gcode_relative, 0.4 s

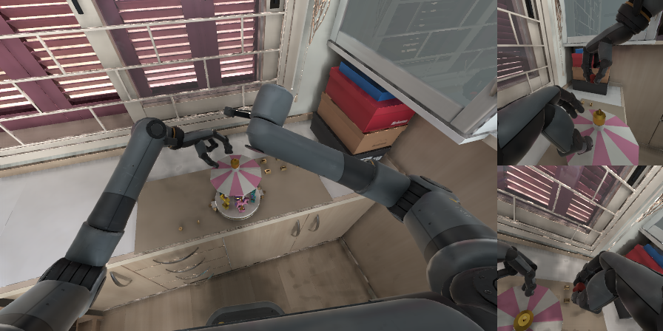R 584 -88 299, 4 12 -99, 96 -29 0, 6, tips 17 35 123, 25 59 125, 6 55 124, -13 41 59. L 561 28 245, -31 -53 -79, -74 65 -14, 46, tips 17 -17 123, 26 -79 125, 6 -79 124, -13 -40 66. Base. Camera 125 -9 730, 63 -7 -78, -12 -99 0

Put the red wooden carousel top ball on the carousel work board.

T1 G91 G1 X52.1 Y-73.0 Z-3.6 A1.0 B-0.4 C-7.3 S0.0
T1 M100 (ring) 0.1 0.2 -1.4
T2 G91 G1 X-0.9 Y-1.3 Z12.4 A2.5 B-7.5 C-18.1 S46.5
T2 M100 (thumb) 0.3 -1.6 0.1
T2 M100 (index) -0.2 1.0 -0.2
T2 M100 (middle) 0.0 1.5 -0.5
